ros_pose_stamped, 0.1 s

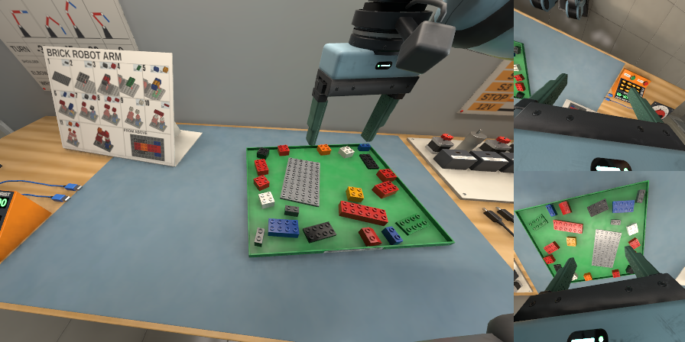R 474 -169 203, 0 0 -100, -1 100 0, 89. L 334 350 319, 0 0 -100, 0 100 0, 110. Base. Head -5 45. Camera 244 -7 363, 70 -6 -71, -9 -100 0
right_pose: {position: {x: 0.4737, y: -0.1688, z: 0.2035}, orientation: {x: -0.007, y: 1.000, z: 0.000, w: 0.001}}
right_gripper: {position: 0.0887}
left_pose: {position: {x: 0.3336, y: 0.3498, z: 0.3191}, orientation: {x: -0.001, y: 1.000, z: 0.000, w: 0.000}}
left_gripper: {position: 0.1100}
base: {forward: 0.0000, left: 0.0000, turn_left: 0.000}
head: {pan: -0.091, tilt: 0.790}

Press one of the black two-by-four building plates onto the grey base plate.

right_pose: {position: {x: 0.4469, y: -0.1653, z: 0.1705}, orientation: {x: -0.033, y: 0.999, z: 0.000, w: 0.001}}
right_gripper: {position: 0.0607}
left_pose: {position: {x: 0.3335, y: 0.3497, z: 0.3192}, orientation: {x: -0.001, y: 1.000, z: 0.000, w: 0.000}}
base: {forward: -0.0002, left: -0.0002, turn_left: 0.000}
